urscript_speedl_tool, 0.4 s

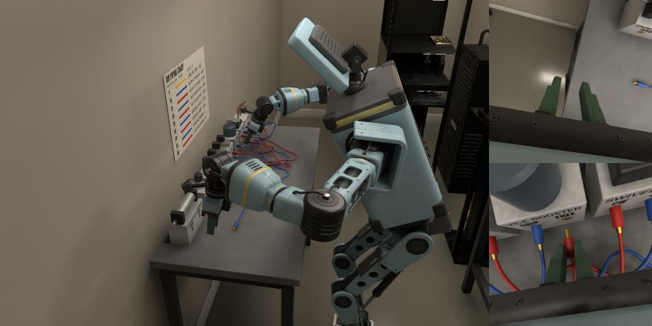R -21 867 1808, -42 90 9, 21 0 98, 13. L -123 729 949, -17 98 3, 21 0 98, 28. Base. Camera 916, -2 48 88, 100 4 0

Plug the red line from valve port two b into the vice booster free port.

speedl(in_tool([0.021, 0.008, 0.012, 0.01, 0.00, 0.00]), a=5) # right
rq_move(254) # right
speedl(in_tool([0.000, 0.000, 0.000, 0.00, 0.00, 0.00]), a=5) # left
rq_move(189) # left
set_base([0.000, 0.000, 0.000])
